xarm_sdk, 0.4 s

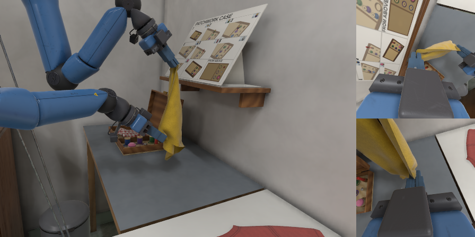R 475 103 176, 80 17 -57, 21 -98 0, 5. L 511 157 425, 67 19 -72, -62 -38 -68, 2. Base. Camera 376 -598 420, 21 95 -24, 98 -20 6
right.set_servo_cartesian([475.0, 103.5, 175.6, 179.7, -55.0, 12.2])
right.set_gripper_position(49)
left.set_servo_cartesian([510.8, 157.4, 424.9, -136.4, -7.9, -66.1])
left.set_gripper_position(15)
base.move(0.0, 0.0, 0.0)

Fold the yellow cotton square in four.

right.set_servo_cartesian([474.9, 103.5, 175.8, 179.7, -55.0, 12.2])
right.set_gripper_position(0)
left.set_servo_cartesian([510.7, 157.5, 425.0, -136.3, -7.9, -66.1])
left.set_gripper_position(0)
